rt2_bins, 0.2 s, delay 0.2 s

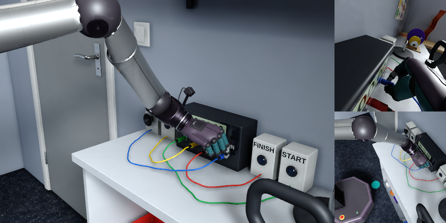R 710 -197 50, 45 -18 -87, 16 -95 28, 1, tips 14 36 124, 16 58 125, 7 45 63, -10 43 56, -22 42 50. Camera 73 -801 469, 56 76 -32, 81 -59 0

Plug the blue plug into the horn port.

0 126 128 128 128 128 128 255 128 128 128 128 128 128 128 128 128 128 128 128 128 128 128
